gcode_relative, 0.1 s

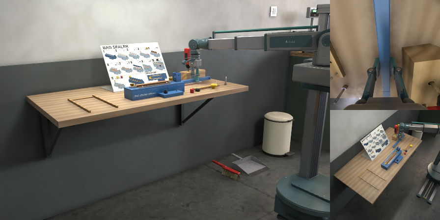R 342 -710 849, 0 0 -100, 2 -100 0, 23. Base. Camera 1687 866 1227, -55 -79 -27, -82 58 -1

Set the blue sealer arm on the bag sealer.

G91 G1 X8.7 Y2.6 Z13.7 A-0.5 B0.0 C0.0 S12.5
